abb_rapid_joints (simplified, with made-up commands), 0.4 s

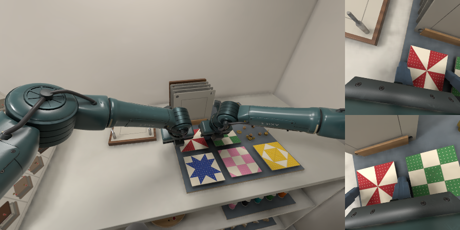R joints 79 54 -97 102 -120 59 -121, 533 -253 25, 42 4 -91, -1 -100 -5, 0. L joints 94 -12 -120 67 -101 56 88, 532 -116 25, 42 -5 -90, -1 -100 5, 0. Torso joints 336. Base. Head -12 38. Camera 114 -17 497, 77 -16 -61, -20 -98 0
T_ROB_R: MoveAbsJ [78.6,54.4,-96.8,102.3,-120.3,58.9,-121.3], v10, fine, tool0;
T_ROB_R: g_MoveTo 0.0;
T_ROB_L: MoveAbsJ [94.1,-11.8,-120.4,67.1,-100.8,56.2,88.4], v10, fine, tool0;
T_ROB_L: g_MoveTo 0.0;
Set_torso [335.7];
Set_base [0.0,0.0,0.0];
Set_head [-11.5,37.8];

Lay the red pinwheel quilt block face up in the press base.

T_ROB_R: MoveAbsJ [78.6,53.4,-96.7,102.6,-120.8,59.5,-120.1], v20, fine, tool0;
T_ROB_R: g_MoveTo 0.5;
T_ROB_L: MoveAbsJ [93.5,-13.2,-120.0,65.0,-100.3,56.6,87.5], v30, fine, tool0;
Set_base [0.1,0.2,0.0];
Set_head [-11.4,37.8];
